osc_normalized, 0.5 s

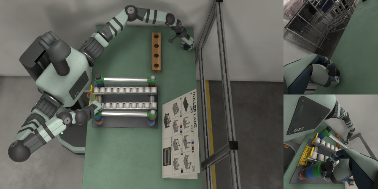R 280 -67 196, 1 0 -100, 0 100 0, 27, tips 12 18 104, 20 58 105, 5 58 105, -8 36 46. L 473 630 15, 0 0 -100, -98 -18 0, 26, tips 13 -20 105, 20 -59 106, 5 -58 106, -8 -34 55. Base. Camera 722 -375 1656, -18 33 -93, 85 52 2

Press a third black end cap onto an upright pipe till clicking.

[0.000, 0.000, 0.000, 0.000, 0.000, 0.000, -0.14, 0.000, -0.053, 0.001, 0.001, 0.069, 0.001, 0.000, 0.062, -0.001, 0.000, -0.009, 0.029, 0.002, 0.004, -0.001, 0.000, 0.000, 0.000, 0.80, 0.010, -0.069, -0.022, -0.005, 0.030, -0.006, 0.000, 0.025, -0.011, 0.000, 0.000, -0.019, 0.000, 0.000, 0.000]
